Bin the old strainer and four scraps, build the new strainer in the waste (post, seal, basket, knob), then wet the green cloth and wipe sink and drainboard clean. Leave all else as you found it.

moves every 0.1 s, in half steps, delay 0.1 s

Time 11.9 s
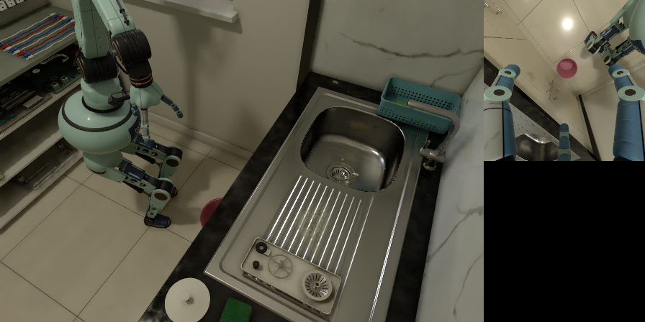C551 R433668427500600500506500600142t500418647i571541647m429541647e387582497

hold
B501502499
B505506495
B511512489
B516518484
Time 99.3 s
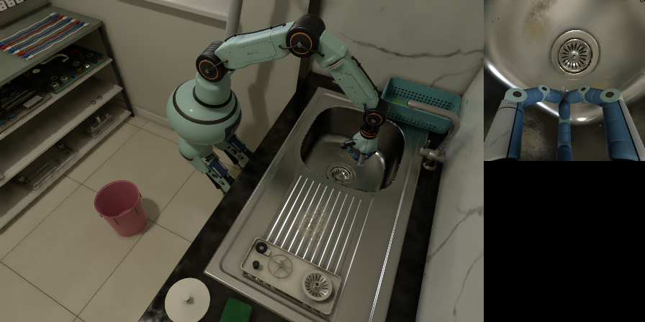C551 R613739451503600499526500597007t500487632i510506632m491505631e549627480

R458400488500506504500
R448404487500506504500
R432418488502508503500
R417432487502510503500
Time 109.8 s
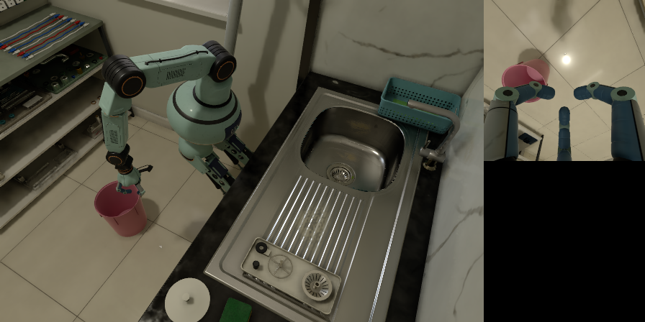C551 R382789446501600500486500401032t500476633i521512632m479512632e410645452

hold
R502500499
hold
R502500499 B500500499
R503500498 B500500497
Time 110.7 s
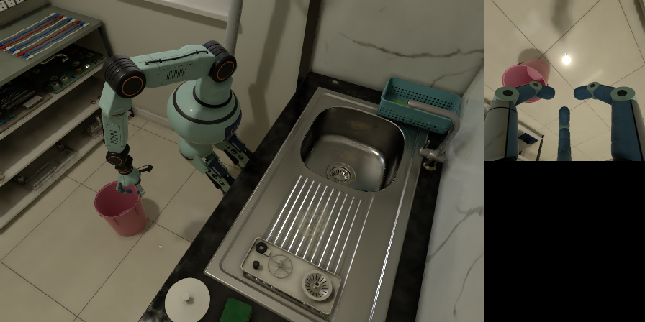C551 R382789446501600500486500401032t500476633i521512632m479512632e410645452

R506500494500498500500 B500500495
R506500494 B500500494
R506500494500498500500 B500499494
R506500491500496500500 B500499494
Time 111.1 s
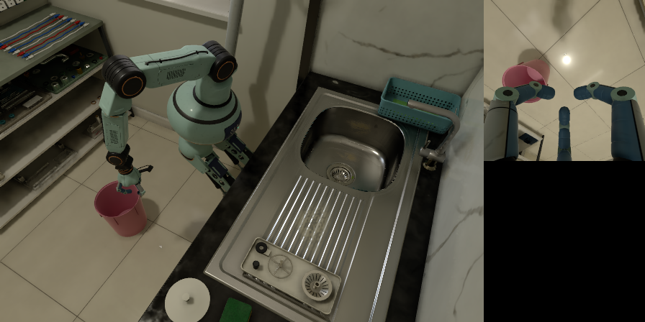C551 R382789446501600500486500401032t500476633i521512632m479512632e410645452

R506500491 B500499493
R507498493500498500500 B500499492
R508500490500496500500 B500499492
R509500488500496500500 B500499492
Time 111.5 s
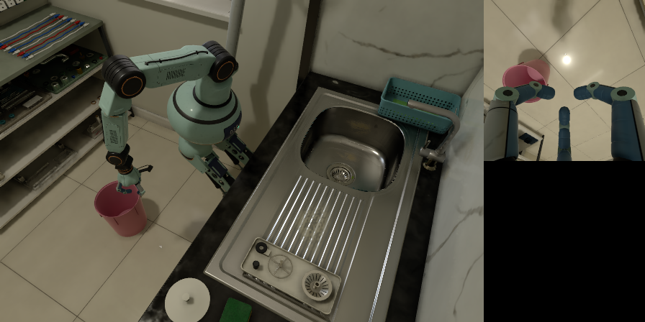C551 R382789447501600500486500401032t500476633i521512632m479512632e410644452

R510500489500496500500 B500499491
R510500489 B500498490
R512500488500496500500 B500498490
R511500487500494500500 B500498489
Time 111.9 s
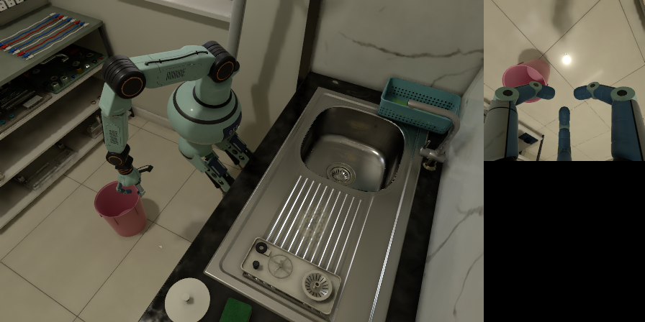C551 R382789446501600500486500401032t500476633i521512632m479512632e410644451

R512500488 B500499489
R513500487500496500500 B500499488
R512500485500494500500 B500498488
R513500483499494498500 B500498487
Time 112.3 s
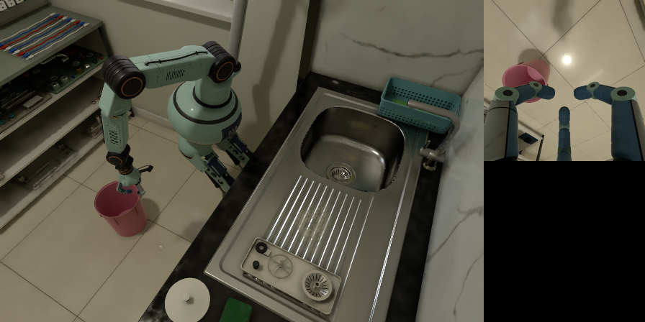C551 R382789446500600500487500401032t500476633i521512632m479512632e410644451

R514500484499494498500 B500498487
R515500486500496500500 B499498486
R514500484500496500500 B499498486
R515500482500494500500 B500498485
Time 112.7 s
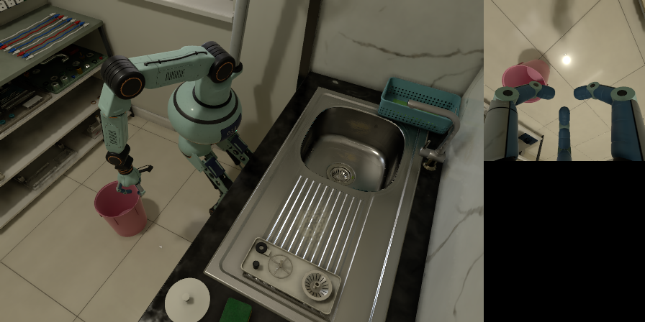C551 R382789446501600500486500401032t500476633i521512632m479512632e409644451

R516500481500492500500 B501498485
R516500481500492500500 B500498484
R516500481500494500500 B500498484
R517500482500494500500 B500498484
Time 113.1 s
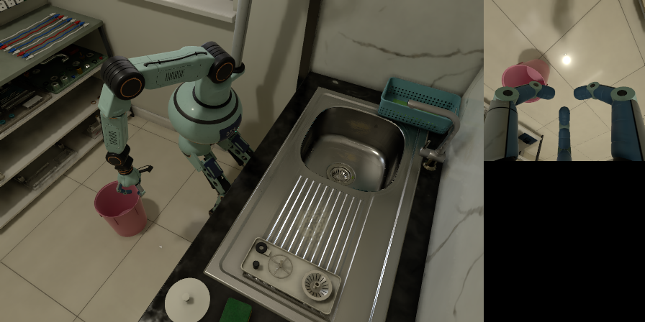C551 R382789446501600500487500401032t500476633i521512632m479512632e409644450

R518500480500494500500 B500498483
R518500480498494501500 B500497483
R518500480498492501500 B500497482
R518500480500492500500 B500498482
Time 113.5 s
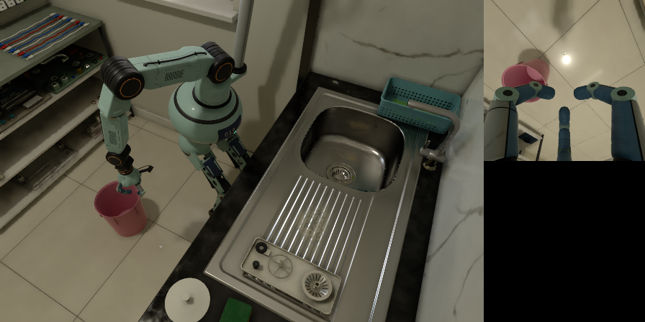C551 R382789446500600500487500401032t500476633i521512632m479512632e409644450

R521500480502492499500 B500498482
R522500479499492498500 B500497481
R519500477499492498500 B500497481
R519500477500492500500 B500497480
